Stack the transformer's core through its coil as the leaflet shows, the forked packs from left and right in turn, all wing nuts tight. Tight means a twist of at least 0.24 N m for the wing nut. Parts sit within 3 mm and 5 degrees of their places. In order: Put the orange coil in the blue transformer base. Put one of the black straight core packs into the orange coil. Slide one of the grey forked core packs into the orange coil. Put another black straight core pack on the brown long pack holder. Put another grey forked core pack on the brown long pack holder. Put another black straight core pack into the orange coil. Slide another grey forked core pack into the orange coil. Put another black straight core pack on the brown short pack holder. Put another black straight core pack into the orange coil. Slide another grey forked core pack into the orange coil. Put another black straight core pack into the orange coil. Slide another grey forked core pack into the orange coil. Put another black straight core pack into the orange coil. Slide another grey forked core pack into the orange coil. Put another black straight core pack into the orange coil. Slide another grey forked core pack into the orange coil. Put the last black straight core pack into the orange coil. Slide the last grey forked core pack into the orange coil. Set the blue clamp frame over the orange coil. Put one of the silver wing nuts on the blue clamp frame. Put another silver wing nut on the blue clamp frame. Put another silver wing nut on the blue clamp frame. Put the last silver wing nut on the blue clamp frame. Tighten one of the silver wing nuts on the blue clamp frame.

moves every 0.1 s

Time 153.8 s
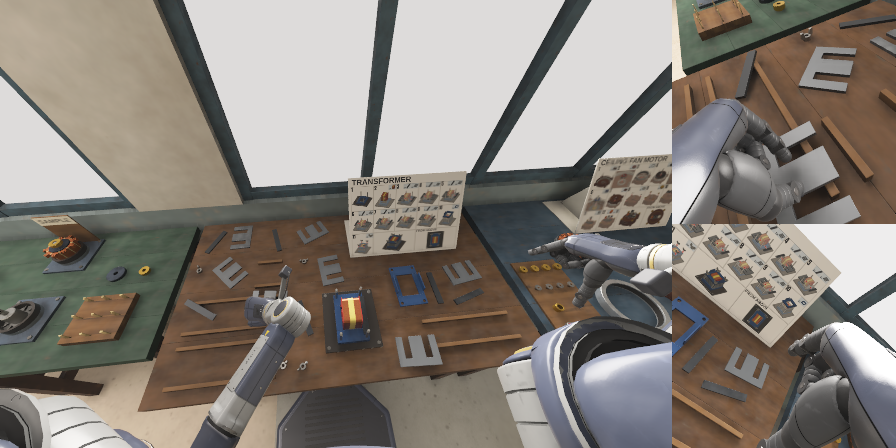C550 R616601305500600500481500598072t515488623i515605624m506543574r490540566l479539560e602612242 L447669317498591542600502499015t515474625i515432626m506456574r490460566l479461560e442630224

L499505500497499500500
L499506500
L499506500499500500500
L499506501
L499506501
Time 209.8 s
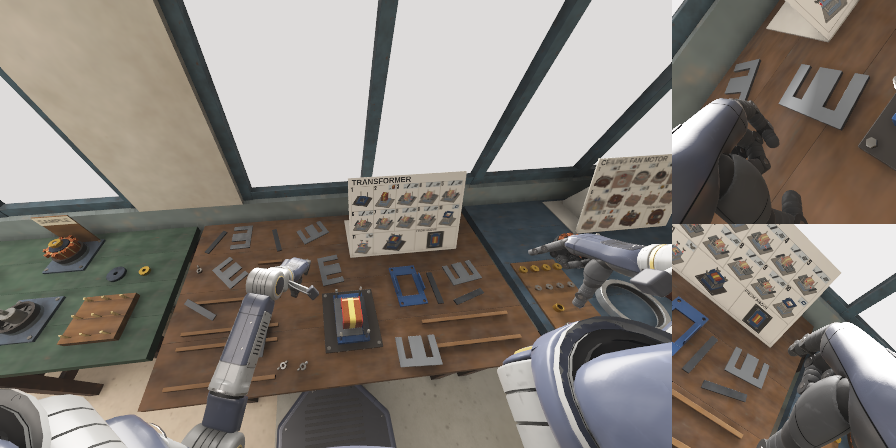C550 R615601305500600500481500598072t515488623i515605624m506543574r490540566l479539560e602612242 L475666333499600500472500404028t516483607i516423608m507457574r490460566l479461559e449631235

L514502517500483500500
L514502517500483500500
L514502516501483500500
L514503516501483500500
L517508516500485500500
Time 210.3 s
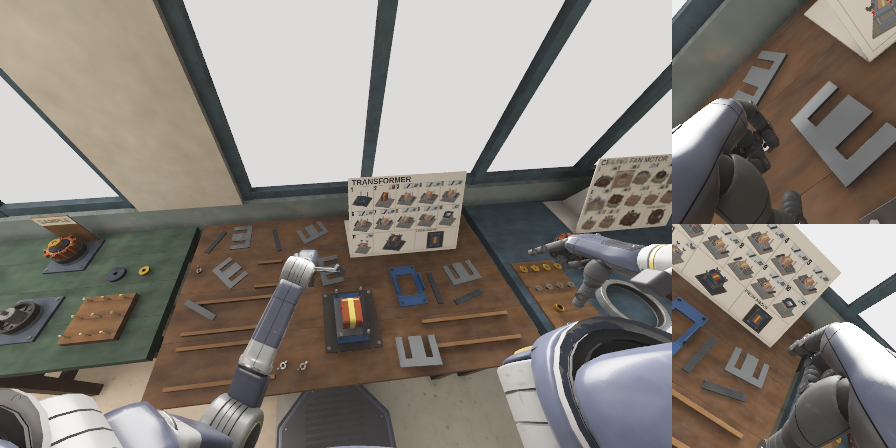C550 R615601305500600500481500598072t515488623i515605624m506543574r490540566l479539560e601612242 L483667343499600500504500400028t516483607i516423608m507457574r490460566l479461559e455630244

L521513516500487500500
L523515514501490500500
L523515511501492500500
L518512507500494500500
L512507504500496500500
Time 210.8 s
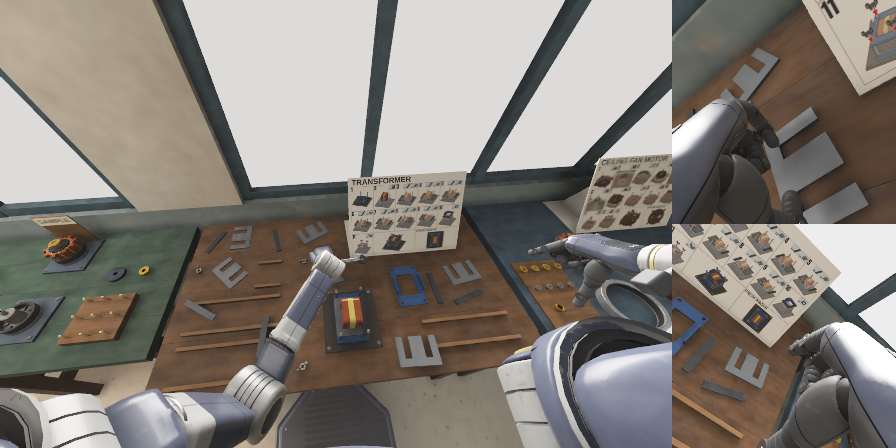C550 R615601305500600500481500598072t515488623i515605624m506543574r490540566l479539560e601612242 L495675350499600500522500403028t516483607i516423608m507457574r490460566l479461559e464627254

L506504502
hold
hold
hold
hold
L499502499500500499500
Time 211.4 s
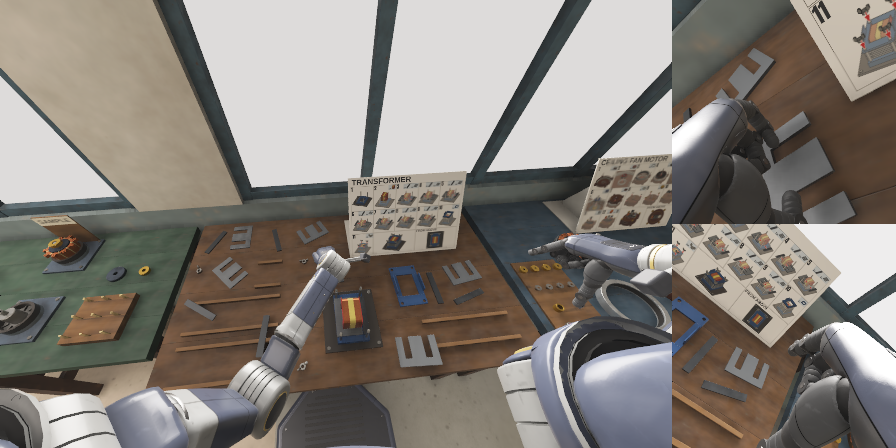C550 R615601305500600500481500598072t515488623i515605624m506543574r490540566l479539560e601612242 L496675351499600500524500403028t516483607i516423608m507457574r490460566l479461559e465626256

L498504499499500499500
L497505499498500499500
L498505500
L498506500499500499500
L498507499498500499500
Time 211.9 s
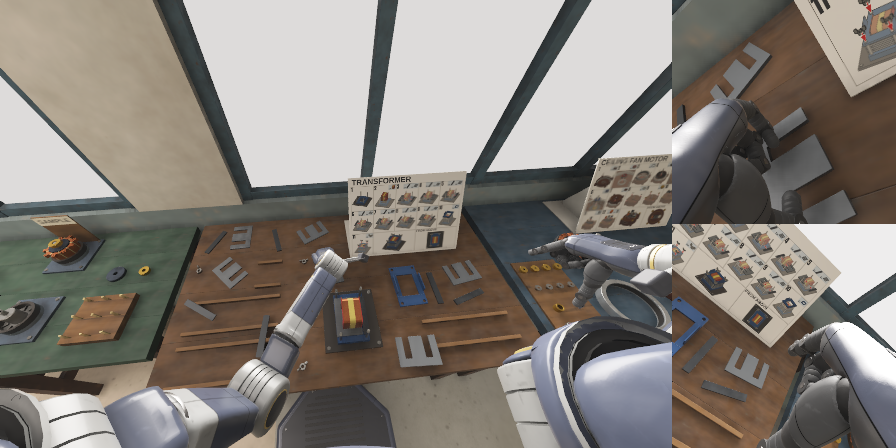C550 R615601305500600500481500598072t515488623i515605624m506543574r490540566l479539560e601612242 L496678351501600497524497403028t516483607i516423608m507457574r490460566l479461559e465626256

L498506499
L499505500e504499500
L500504499
L500503499
hold
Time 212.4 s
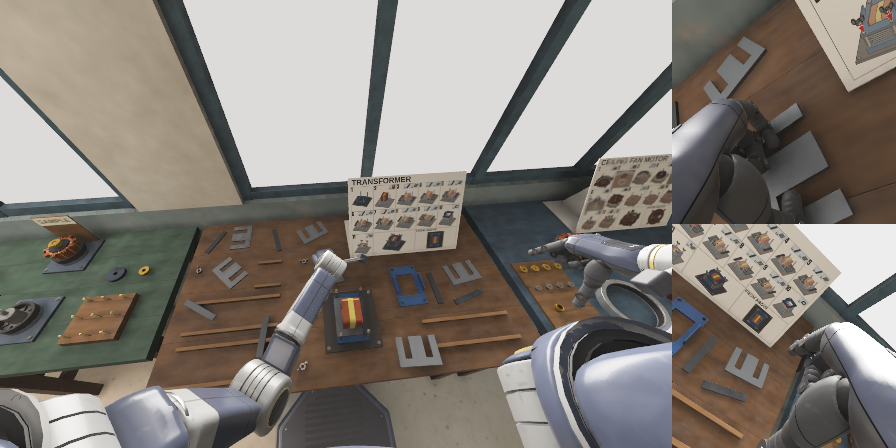C550 R615601305500600500481500598072t515488623i515605624m506543574r490540566l479539560e601612242 L496680351501600496524496403028t516483607i516423607m507457574r490460566l479461559e466626256

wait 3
Li500500501
hold
L499502498
hold
L499502499
hold
hold
Lt500498500i500503500
Lt501494500i501505500
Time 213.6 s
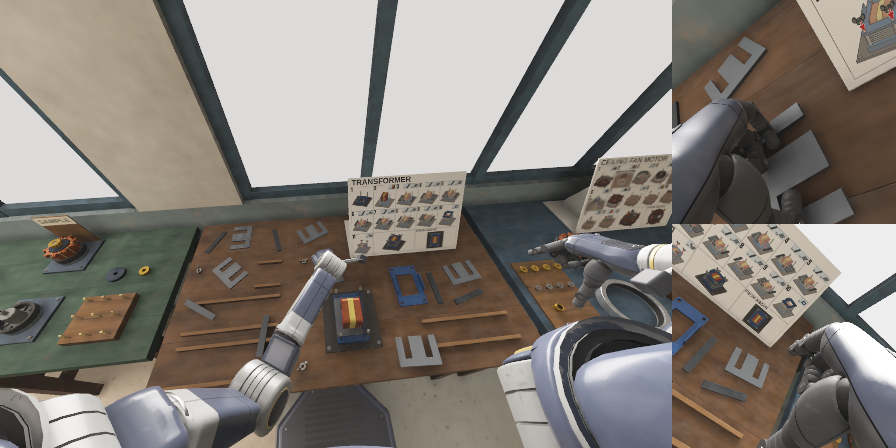C550 R615601305500600500481500598072t515488623i515605624m506543574r490540566l479539560e601612242 L495680351501600496524496403026t516482607i516426608m507457574r490460566l479461559e466626256

hold
Li501505500
Li500505500
Lt499503500i500501500
Lt499499499i500503499m500500499r500500499l500500499
Lm500500497r500499498l500500498
Lt501496499i501505499r500500497l500500498
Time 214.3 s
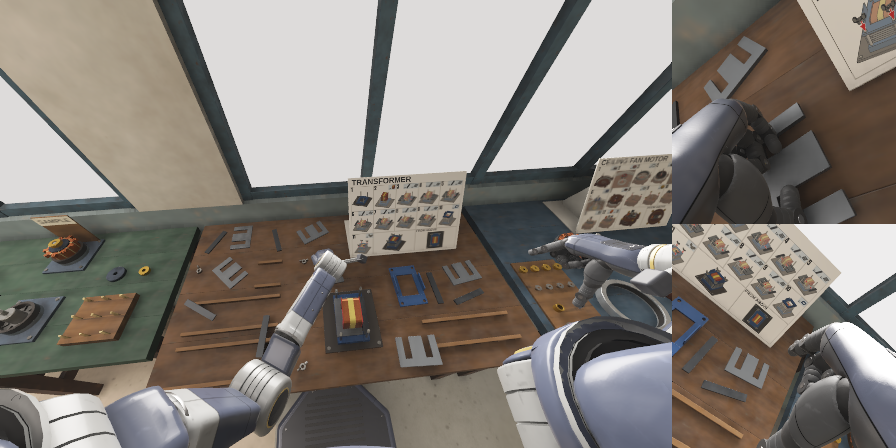C550 R615601305500600500481500598072t515488623i515605624m506543574r490540566l479539560e601612242 L496680351501600496524496403020t516478607i517430608m507457573r490460565l479461559e466626256

Lt501496499i501506499m500500497r500500497l500500498
L500502499t501495498i501507498m500500497r500500497l500499498
Lm500500497l501499498
Lt500494498i501508497m500500497r500499498l501499498
hold
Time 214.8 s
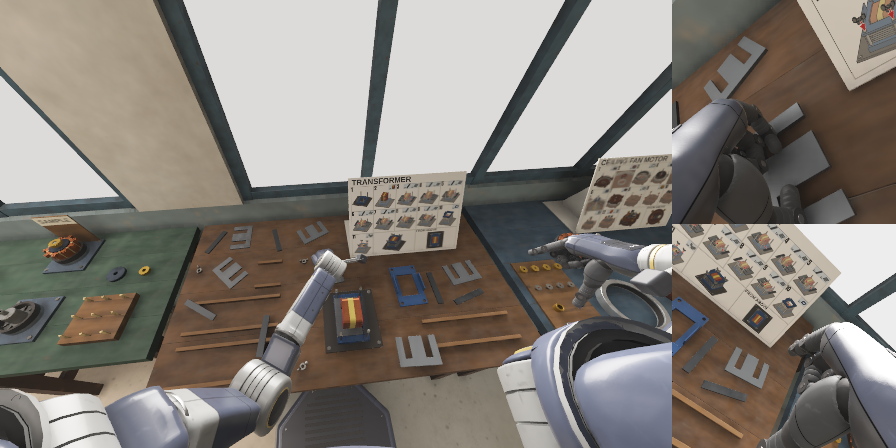C550 R615601305500600500481500598072t515488623i515605624m506543574r490540566l479539560e601612242 L496680351501600496524496403020t516478607i517430608m507456567r490459560l479460555e466626256

Lt501493498i502509497m500499498r500499497l500500498
hold
Lt501491497i502510496m500499497r500499497l500500498
hold
L500502499
L499501499m500500499r500499499l500499499
hold
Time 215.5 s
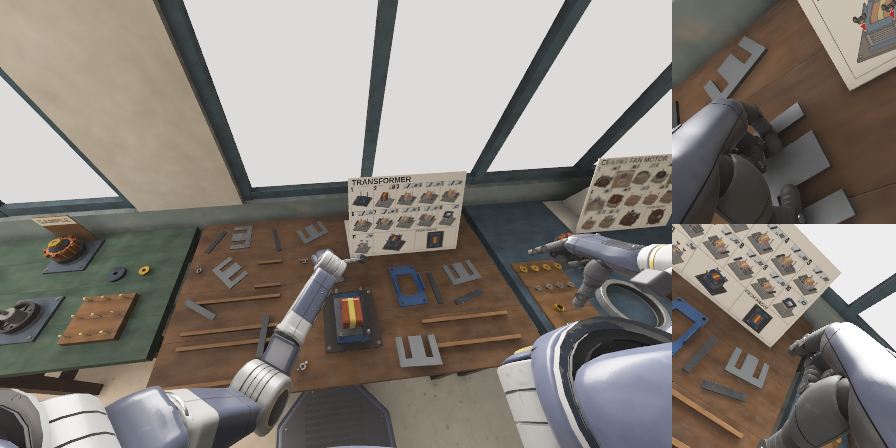C550 R615601305500600500481500598072t515488623i515605624m506543574r490540566l479539560e601612242 L495680351501600496524496403020t517478607i517430608m507455563r490458557l478459552e466626256

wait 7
Lt500495498i500506498
Lt500499500i500501500
Lt500502500i500499500
Li500498500
hold
hold
hold
Li500499500
hold
hold
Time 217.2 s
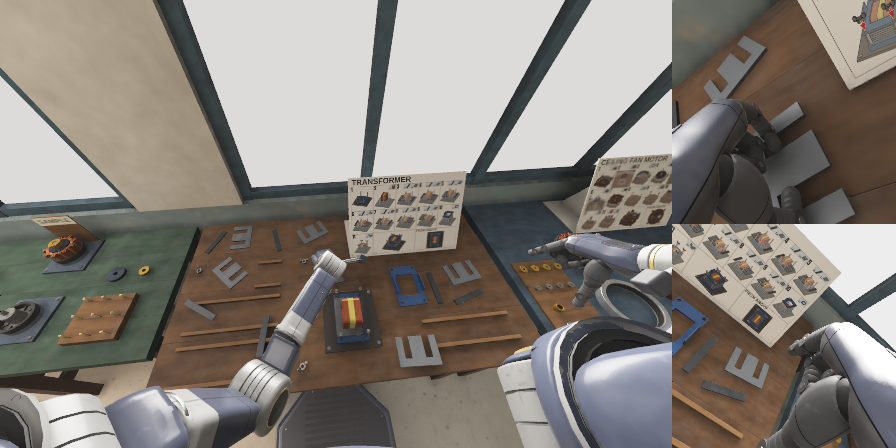C550 R615601305500600500481500598072t515488623i515605624m506543574r490540566l479539560e601612242 L495680351501600496524496403023t517480607i517428607m507455563r490457557l478459552e466626256

L501501499502500500500i500499501
L502501498
L501501498502500500500i500499501
L500501499
Lt500499500
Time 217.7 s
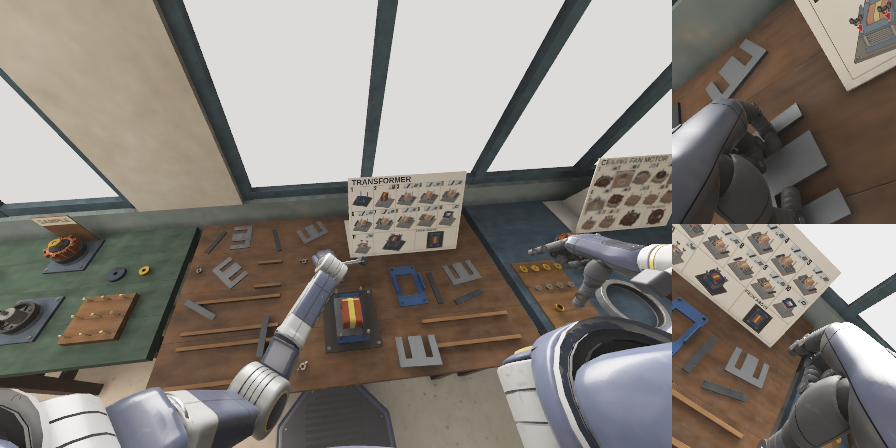C550 R615601305500600500481500598072t515488623i515605624m506543574r490540566l479539560e601612242 L496680351501600499524499403024t516480607i517427609m507455563r490457557l478459552e466626255

Li500500499
Li500501499
hold
L499502499
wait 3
L499503499t501495500m499501511r500502509l501502508
hold
L499502499
Lt500500499i500501500l500500502
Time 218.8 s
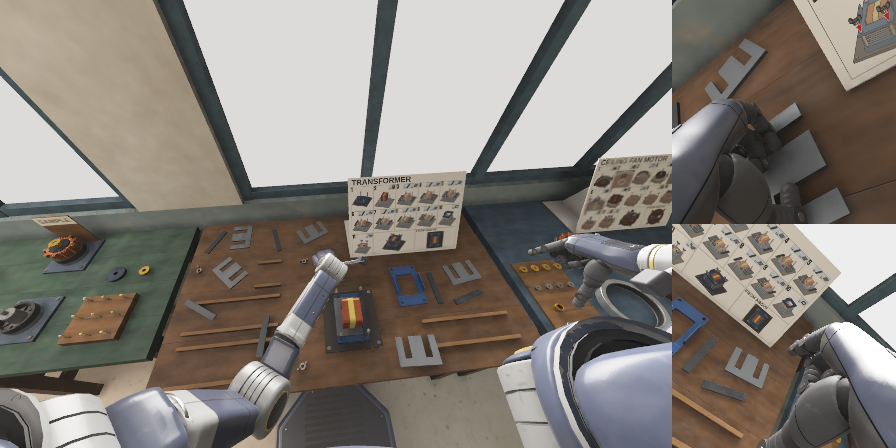C550 R615601305500600500481500598072t515488623i515605624m506543574r490540566l479539560e601612242 L496681351501600499524498403020t517477607i517428608m506456574r490459565l479461559e466626256

Lt500498499i500504499m500500499r500500499l500500499
Lm501500497r500500498l500500498
L499502499t500497499i500504499r500500497l500500497
Lt501496499i501504499m500500497r500500497
Lt501495499i501505499m500500497l500499498
Lm500500497r500499498l500499498
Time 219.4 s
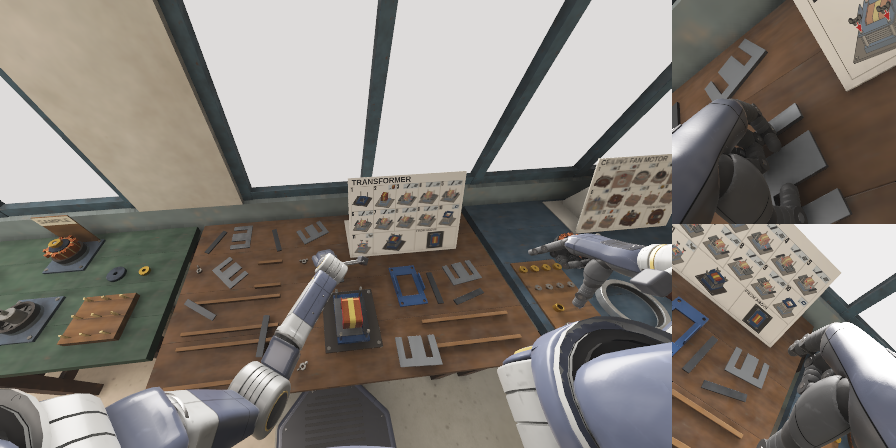C550 R615601305500600500481500598072t515488623i515605624m506543574r490540566l479539560e601612242 L496681351501600499524499403020t517477606i517429607m506456570r490459562l479461556e466626255

Lt501494499i501506498m500500497r500499498l500499498
Lt500493499i501507498m500500497r500499498l500499498
Lt500492498r499499498l500499498
Li501508497m500499498r499499498l500499498
Lt500491498i501509497m500499498r500499498
hold
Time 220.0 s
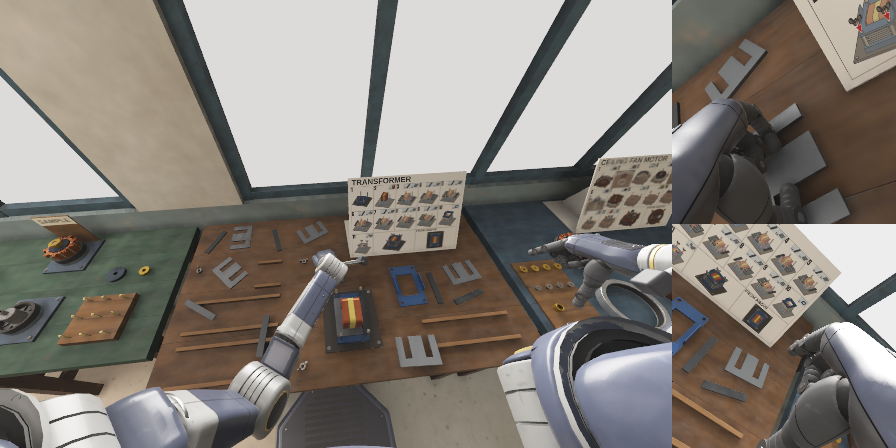C550 R615601305500600500481500598072t515488623i515605624m506543574r490540566l479539560e601612242 L496681351501600499524499403020t516477606i517429608m506455565r490458558l478458553e466626255

Lt501491498m500500498r500499498l500500498
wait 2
L499500499
L499499499
L499497499
L499495500
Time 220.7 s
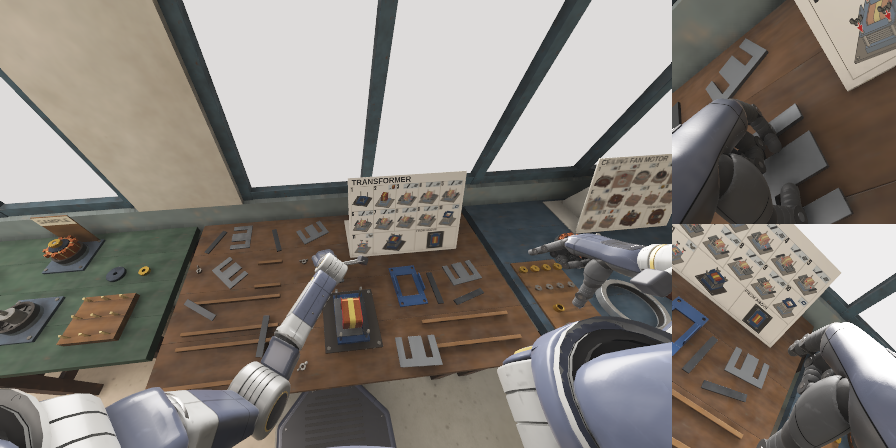C550 R615601305500600500481500598072t515488623i515605624m506543574r490540566l479539560e601612242 L496680351501600499524498403020t517477607i517429608m506455563r490457556l478459551e466626255

hold
hold
hold
L498498498
L497496497
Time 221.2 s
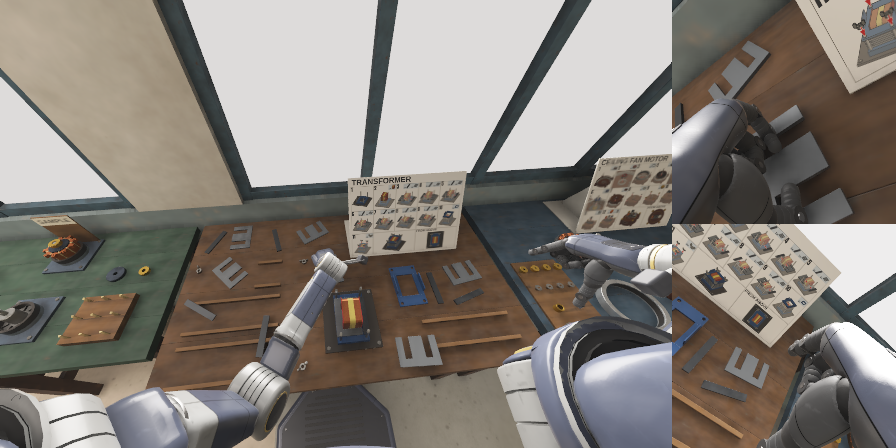C550 R615601305500600500481500598072t515488623i515605624m506543574r490540566l479539560e601612242 L496679351501600499524499403020t517477607i517429608m506455563r490457556l478459551e465626255

L496496495
L495496495
L496497496
hold
hold
hold
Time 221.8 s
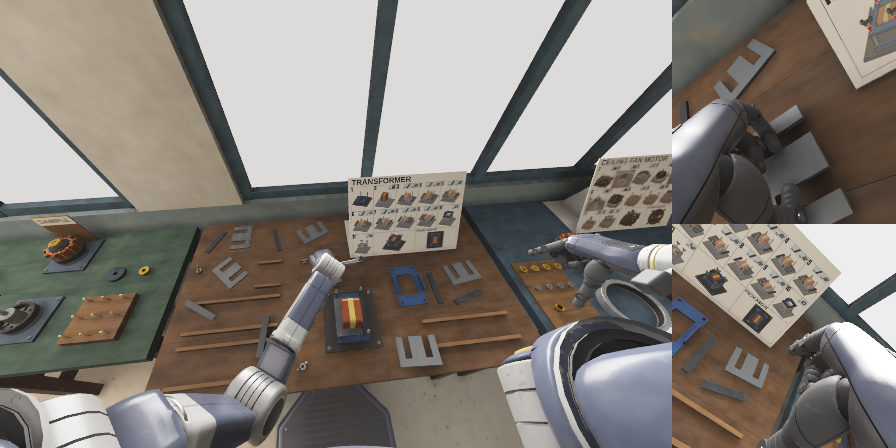C550 R615601305500600500481500598072t515488623i515605624m506543574r490540566l479539560e601612242 L494678349501600499524499403020t517477607i517429608m506455563r490457556l478459551e464627253

L496494500
L492488500
L486487500
L482489500500501500500
L479493499500502500500t500491496
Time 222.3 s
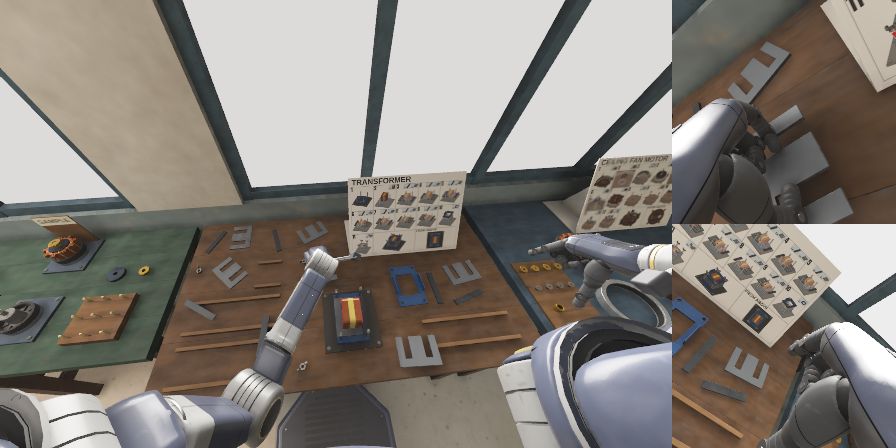C550 R615601305500600500481500598072t515488623i515605624m506543574r490540566l479539560e601612242 L489673350501600499523499403020t517477607i517429608m506455563r490457556l478459551e463627252

L477497498500502500500
L475499498500502500500
L476499498500502500500
L475499498500502500500
L475499498501503500500
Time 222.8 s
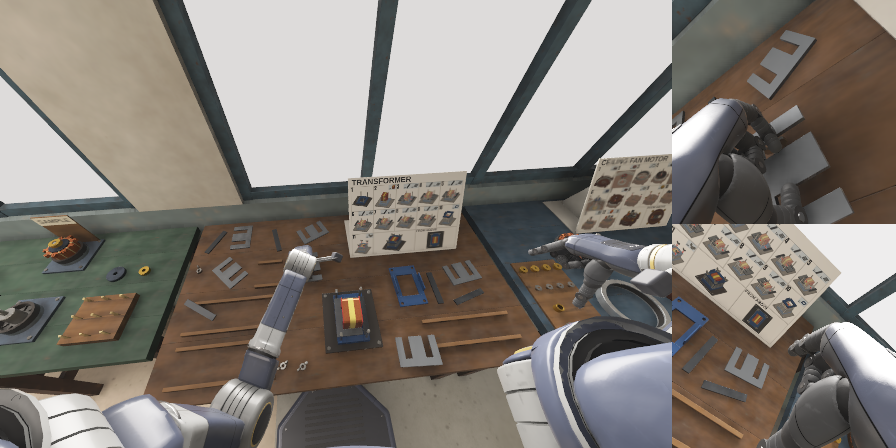C550 R615601305500600500481500598072t515488623i515605624m506543574r490540566l479539560e601612242 L476672349501600499519499402020t517477607i517429608m506455563r490457556l478459551e458629249

L474500498
L474500498500502500500
L475500498500503500500
L475499498
L474499498500502500500
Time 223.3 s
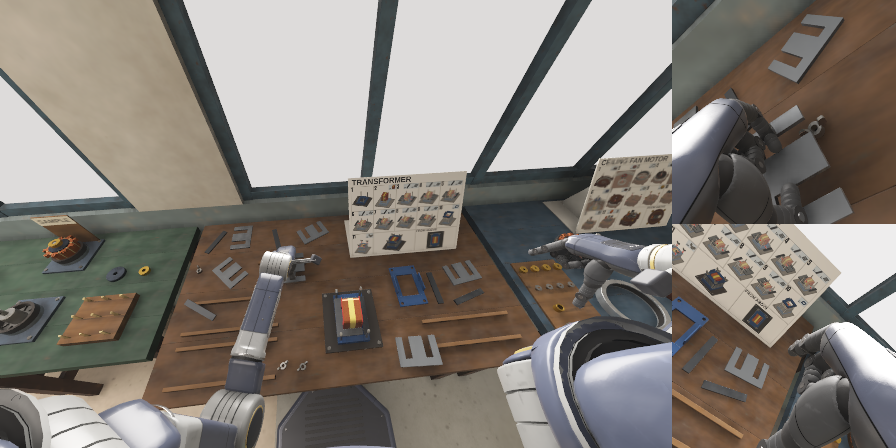C550 R615601305500600500481500598072t515488623i515605624m506543574r490540566l479539560e602612242 L463671349500600499515499401020t517477607i517429608m506455563r490457556l478459551e455630246

L474500498500502500500
L475499497501502500500
L475499497501503500500
L475499497
L475499497500502500500
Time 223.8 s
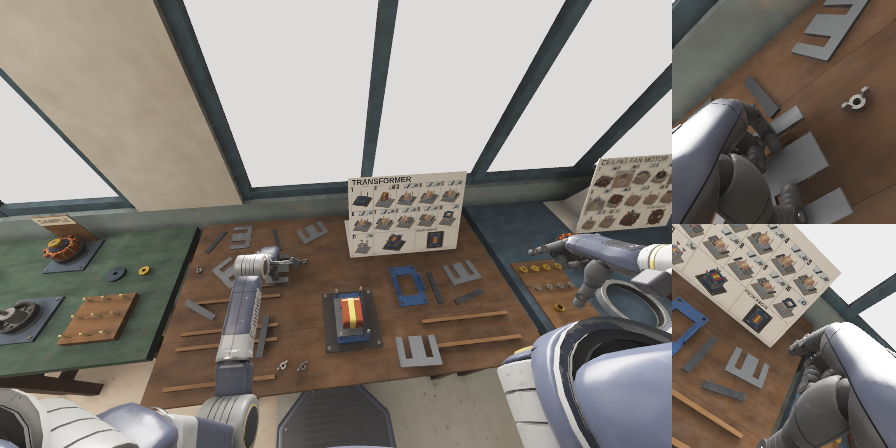C550 R616601305500600500481500598072t515488623i515605624m506543574r490540566l479539560e602612242 L449671348500600500510500401020t517477607i517429608m506455563r490457556l478459551e453630245

L479501498500502501500
L484504498
L491506498500501500500
L497507499t499491496
hold
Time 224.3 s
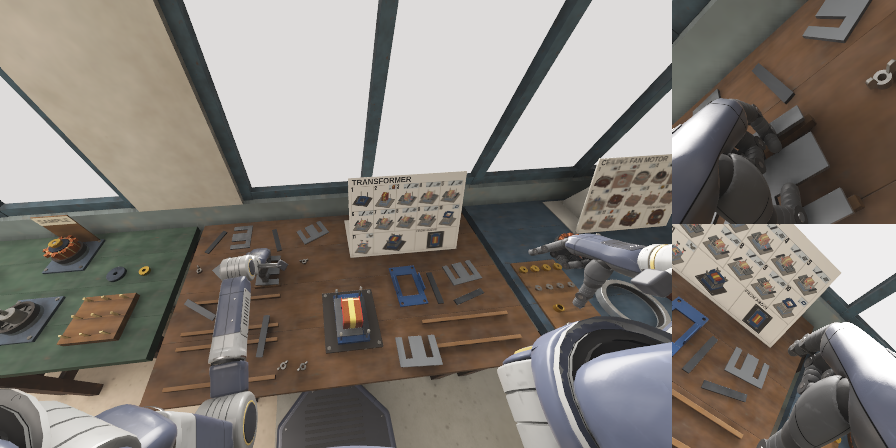C550 R616601305500600500481500598072t515488623i515605624m506543574r490540566l479539560e602612242 L442674347500600499508499400020t517477607i517429608m506455563r490457556l478459551e453630245

L500501499
hold
hold
hold
L499502499
L499503499
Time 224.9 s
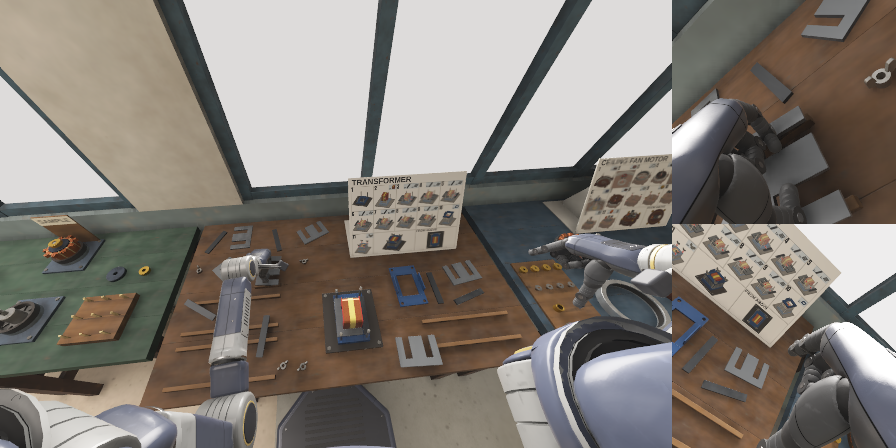C550 R616601305500600500481500598072t515488623i515605624m506543574r490540566l479539560e602612242 L442674347500600499508499400020t516477607i517429608m506455563r490457556l478459551e453630245

L499503499501500500500
L499503499
L500504499
L500503499
L499502499
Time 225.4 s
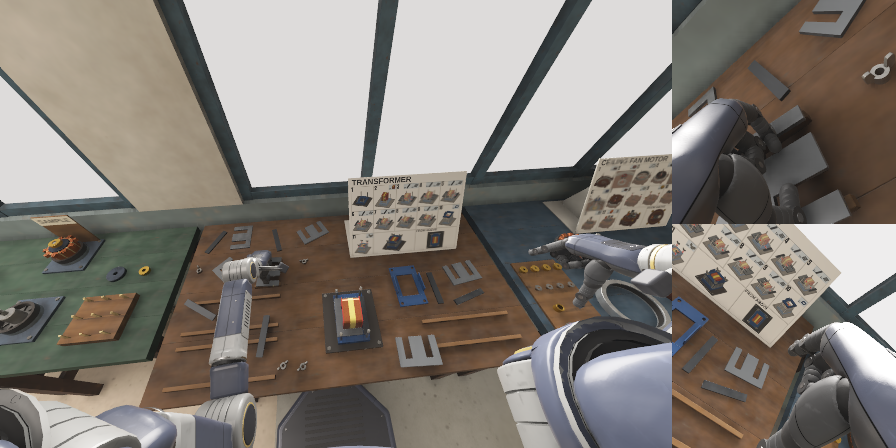C550 R616601305500600500481500598072t515488623i515605624m506543574r490540566l479539560e602612242 L442676347500600500508500400020t516477607i517429608m506455563r490457556l478459551e453630244

L499501499
hold
hold
L499501499t500495499i501505498
Lt499500500i500501500
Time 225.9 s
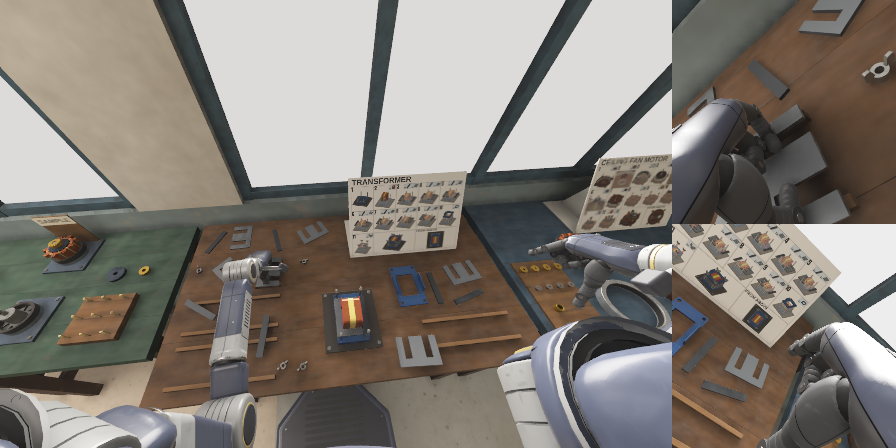C550 R616601305500600500481500598072t515488623i515605624m506543574r490540566l479539560e602612242 L442677347500600500508500400020t516477607i517429608m506455563r490457556l478459551e453630244

Lt500502500i500498500
Lt500503500i500497500
Lt500502500
Lm500501505r500502503l500501504
Lm500500506r500501503l500501503
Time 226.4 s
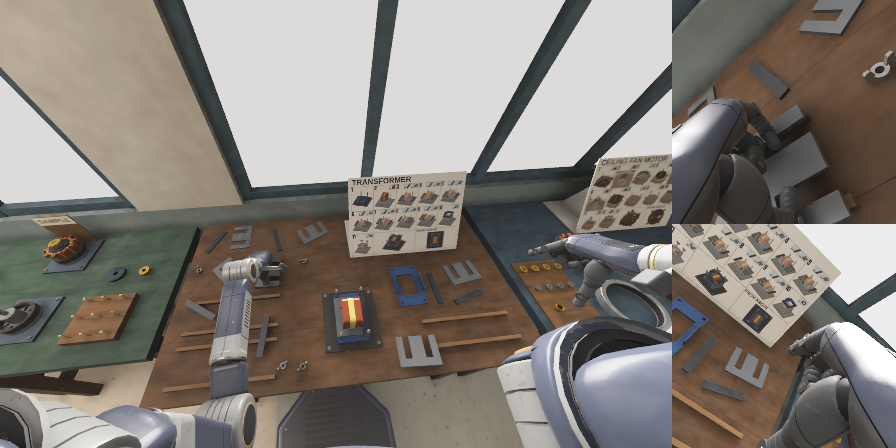C550 R616601305500600500481500598072t515488623i515605624m506543574r490540566l479539560e602612242 L442676347500600500508500400023t516479607i517426608m506456566r490458558l478459553e453630244

Lt501500500m500500506r500502506l501502506
Lm500500506r500500504l500500503
Lm500501505r500500504l500500503
Lr500500502l500500502
L500495499r500500502
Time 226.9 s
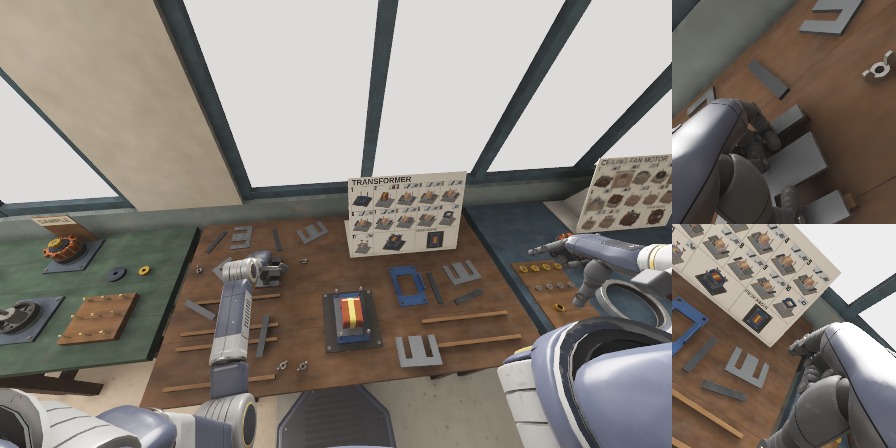C550 R616601305500600500481500598072t515488623i515605624m506543574r490540566l479539560e602612242 L442676347500600500508500400023t517479607i517426608m506457574r490459564l478460558e453630244

L499486499
L500483491500504500500r500500501l501500501
L501487479500511500500r500501501
L501491470500516499500
L500492468500518499500m500500501r500501501
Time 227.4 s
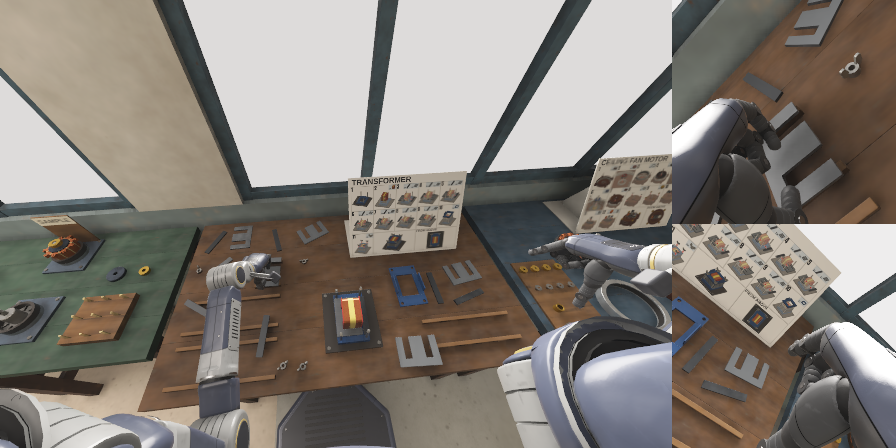C550 R615601305500600500481500598072t515488623i515605624m506543574r490540566l479539560e602612242 L442669338500600500490500400023t517479607i517426608m506457574r490459565l479460559e451631238

L500492469500518500500l500501501
L501492470500517500500
L502494470500517500500
L502496471500518500500
L501497474500518500500
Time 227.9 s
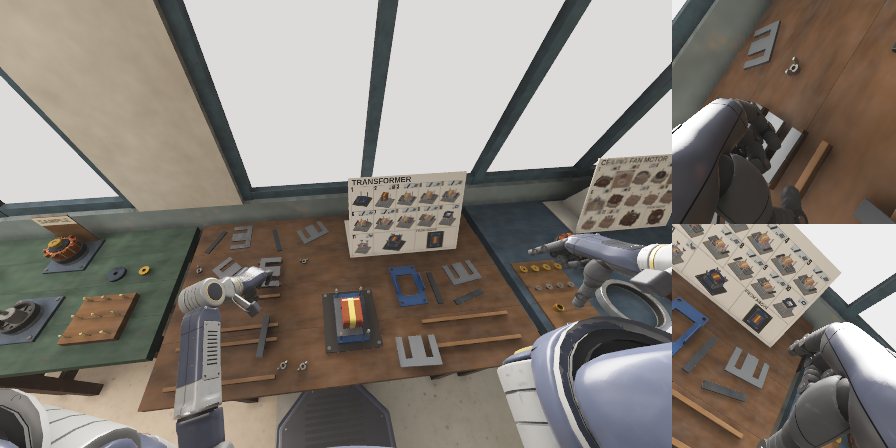C550 R616601305500600500481500598072t515488623i515605624m506543574r490540566l479539560e602612242 L444665322499600501458501409023t517479607i517426608m506457575r490460566l479461560e449630227

L501500477501518500500
L501502478501517500500
L501502478501517501500
L502501478501518501500
L502502478501518501500
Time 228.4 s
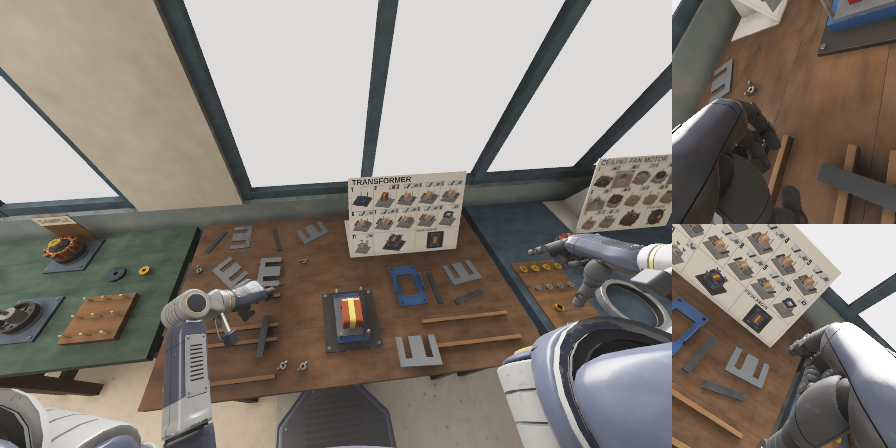C550 R616601305500600500481500598072t515488623i515605624m506543574r490540566l479539560e602612242 L445665311498600504430502429023t517479607i517426608m506457575r490460566l479461560e449629222

L502503478501517501500
L502502479502517501500
L502502478502517501500
L501503477501518500500e496498493
L501503477501518500500
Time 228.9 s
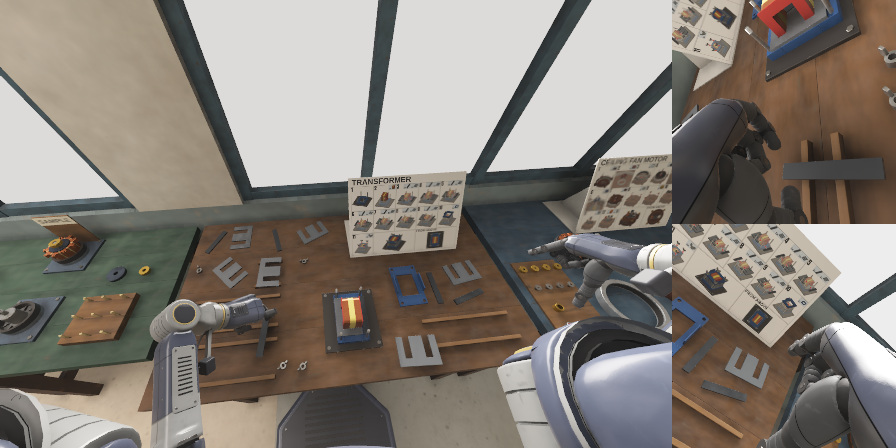C550 R616601305500600500481500598072t515488623i515605624m506543574r490540566l479539560e602612242 L446666299499600508410502456023t517479607i517426608m506457575r490460566l479461560e447628217

L501502478501517501500
L501502478501517501500
L501504478501518501500
L501504479501517501500
L501504481501515501500
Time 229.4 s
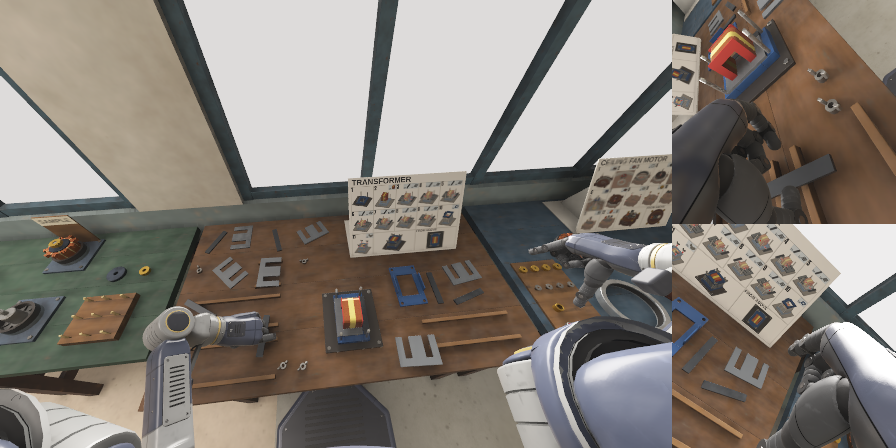C550 R616600305500600500481500598072t515488623i515605624m506543574r490540566l479539560e602612243 L447666288499599511401501487023t517479607i517426608m506457575r490460566l479461560e446627213

L501504485501512501500
L501504489501509500500
L500504493500505500500
L499503496
hold
hold
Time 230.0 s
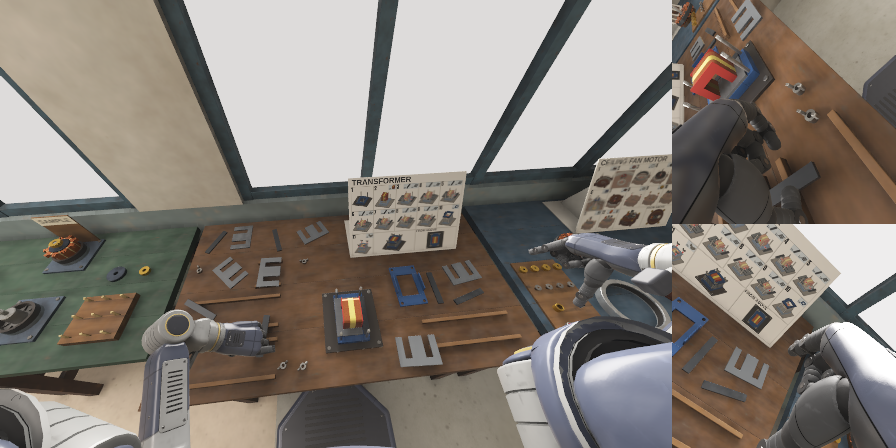C550 R616600305500600500481500598072t515488623i515605624m506543574r490540566l479539560e602612243 L447666284500599512400500499023t517479607i517426608m506457575r490460566l479461560e445626211

hold
hold
hold
L500505500
L500506500
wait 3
Lt500501502i500499503m500500502
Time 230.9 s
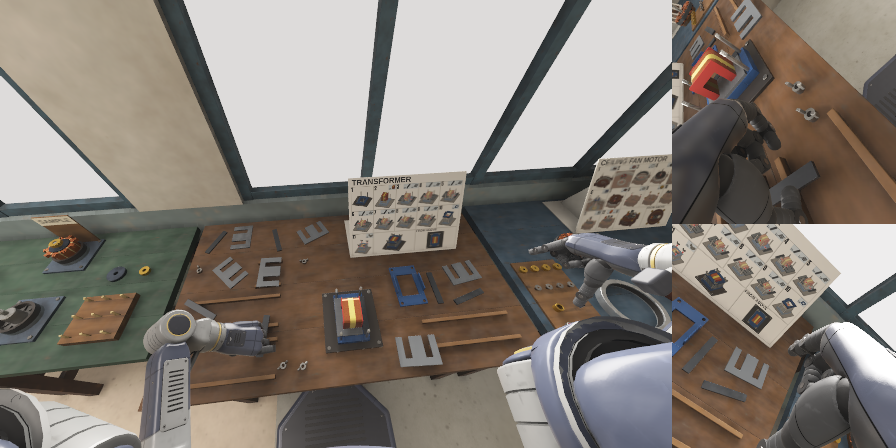C550 R616600305500600500481500598072t515488623i515605624m506543574r490540566l479539560e602612243 L447667284500599512400500499023t517479607i517426608m506457575r490460566l479461560e445626211

Lt501507510i500491512m499498515
Lt503518516i502478516m498486536
Lt500527514i504473512m499455546
Lt498525506i506480504m501441533
Li505492499m502457513
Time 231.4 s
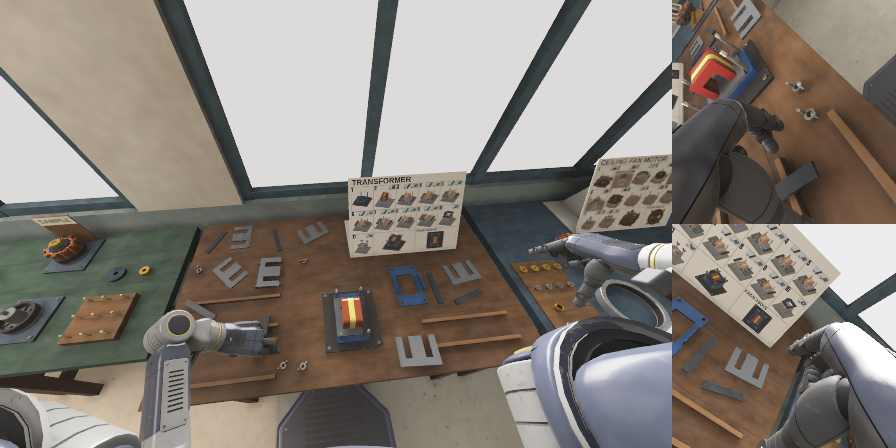C550 R616600305500600500481500598072t515488623i515605624m506543574r490540566l479539560e602612243 L447667284500599512400500498092t517508624i521396625m505408626r490460566l479461560e445626211

Lt498506499i503498499m502476501
hold
Lt499501500m500495500
hold
hold
R499513503500499500500t500508501i500492501
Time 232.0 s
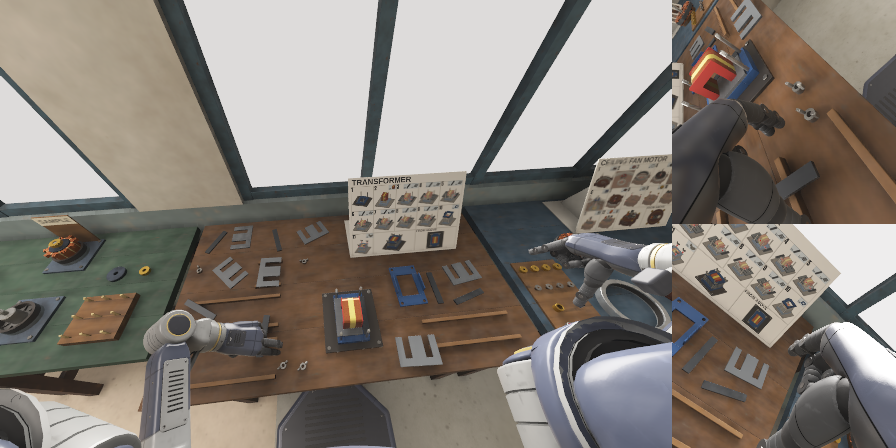C550 R616600305500600500481500598072t515488623i515605624m506543574r490540566l479539560e602612243 L447667284500599512400500498096t515512623i523395624m506394625r490460566l479461560e445626211

R499526508500498500500t500512501i500488501
R499536513500497500500t500513501i500488501
R499542515500496500500t500511497i500492498
R499545515500495499500t500511491i500491489
R499545515500496499500t500513483i500488483
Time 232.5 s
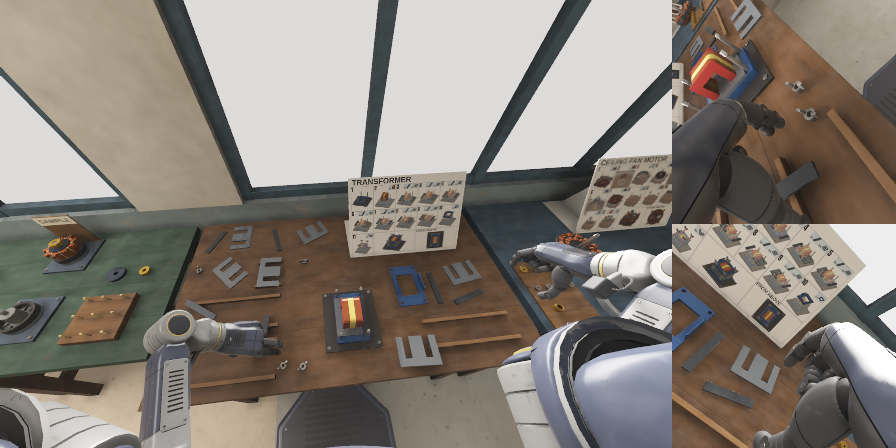C550 R616619312500600500475500597044t516507621i515587623m506543574r490540566l479539560e592620243 L447667284500599512400500498096t515512623i523395624m506394625r490460566l479461560e445626211

R499544515501496500500i501490484e479512506
R500544515501496500500t501511491i501490492e481511507
R499545515500496499500t501508498i500497500e485508504
R498545515500496499500t500506498i500495498m500500499r500500499l500500499
R498544515500496499500t500501499i501496499m500501500r499500500l500501500
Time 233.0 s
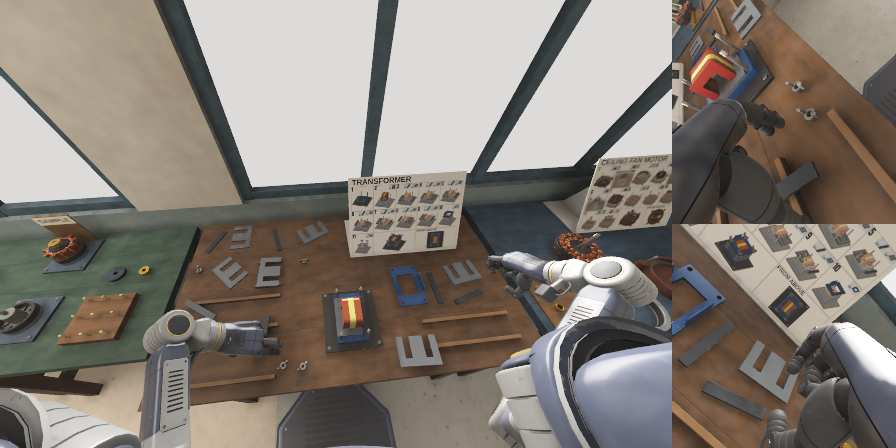C550 R615642321500600499467501595022t516522607i516574609m506543574r490540566l479539560e583624245 L447667284500599512400500498096t515512623i523394624m506394625r490460566l479461560e445626211

R499544514501496500500t500501499i501495499m500501500r500500501l501500500
R500544509501497500500m500500501r500500501l500500501
R499545503t501502500
R499542501t500503499i500496499m500499500r500500499l500500499
R500537501t501510497i502490496m500500497r500500497l500500497
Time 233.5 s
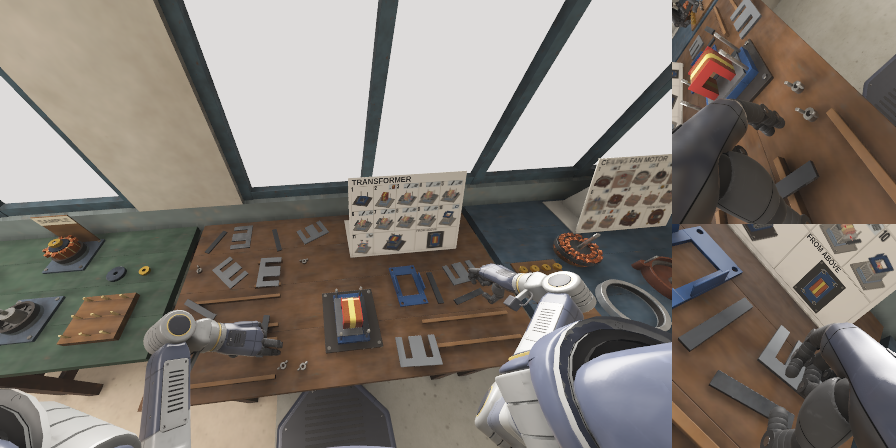C550 R615667326499600499463500593017t517524606i517569607m506544575r490540566l479539560e578626247 L447667284500599512400500498096t515512623i523394624m506394625r490460566l479461560e445626211

R500528500t500501500i500498500m500500499r500500499l500500499
R499519499i499504501m500500501r500500501l500500501
R499510499
Rt500498501m500500501
hold
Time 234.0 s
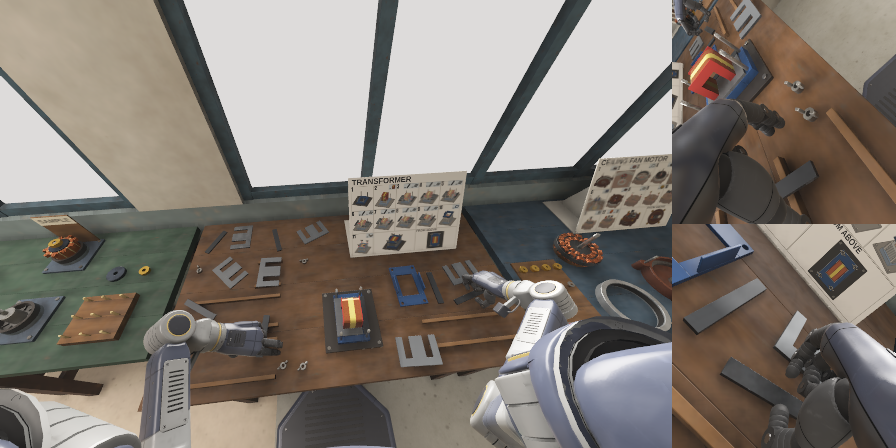C550 R615676326500600500464500593016t517525606i517569607m506543574r490540566l478539560e576627247 L447667284500599512400500498096t515512623i523394624m506394625r490460566l479461560e445626211

hold
hold
hold
R501500499
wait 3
R499501500
R499502500
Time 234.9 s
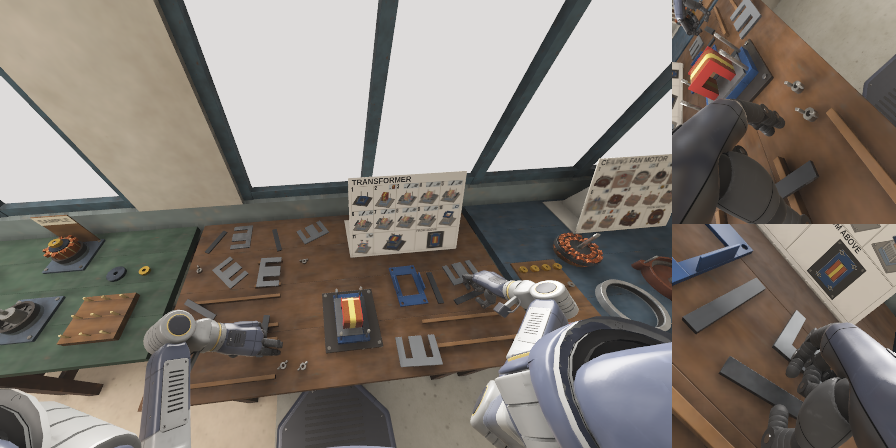C550 R615676326500600500464500593016t517525606i517569607m506543574r490540566l478539560e577627247 L447667284500599512400500498096t515512623i523394624m506394625r490460566l479461560e445626211

R499503499
R498503499
R498503499500500499500
R498503500
R499503500
